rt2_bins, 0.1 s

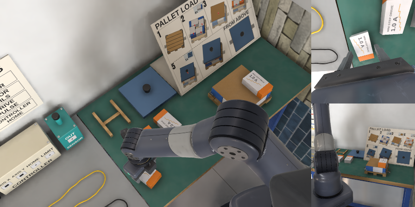R 281 423 50, 0 0 -100, 67 -74 0, 68. Camera -82 361 1108, 49 -1 -87, -14 -99 -7

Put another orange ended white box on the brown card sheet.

0 129 127 121 128 128 128 98
